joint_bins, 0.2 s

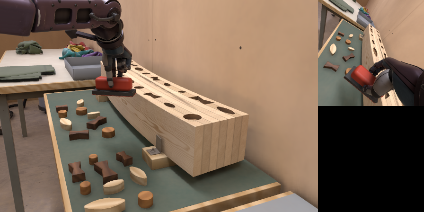R joints -43 48 32 124 73 -59 -32, 287 -331 952, -1 0 -100, 83 56 -1, 26, tips 13 21 104, 20 59 105, 5 59 105, -8 36 47, -18 35 43. Torso joints 790. Base. Camera -178 -921 1126, 70 64 -31, 68 -73 1

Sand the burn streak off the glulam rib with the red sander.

143 130 126 131 106 122 173 34 127 128 128 128 128 128 128 128 128 128 128 128 128 128 128 128 128 128 128
